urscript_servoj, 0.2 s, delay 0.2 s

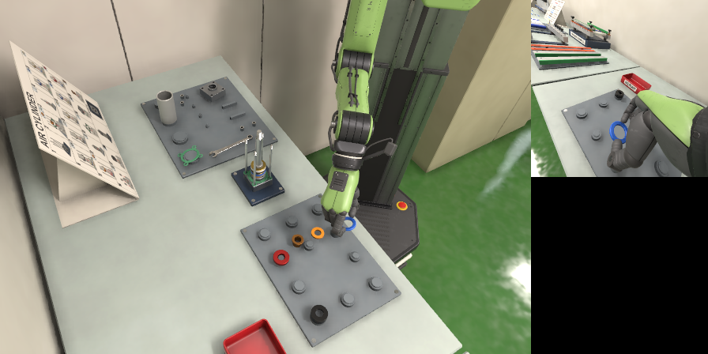R joints 8 2 97 -65 28, 550 -155 84, 11 25 -96, 93 -37 0, 20, tips 17 21 107, 17 70 108, 6 44 67, -10 42 60. Torso joints 872. Base. Camera 1102 -274 881, -63 -8 -77, -16 99 3
servoj([0.1344, 0.0262, 1.6909, -1.1269, 0.4833])
rq_move(201)
set_thumb([0.017, 0.021, 0.107])
set_index([0.017, 0.070, 0.108])
set_middle([0.006, 0.044, 0.067])
set_ring([-0.010, 0.042, 0.060])
set_torso([0.872])
set_base([0.000, 0.000, 0.0000])

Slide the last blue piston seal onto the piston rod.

servoj([0.1326, 0.0267, 1.6772, -1.1112, 0.4836])
rq_move(208)
set_thumb([0.017, 0.022, 0.106])
set_index([0.017, 0.066, 0.107])
set_ring([-0.010, 0.041, 0.060])
set_torso([0.916])
set_base([0.000, 0.000, 0.0001])
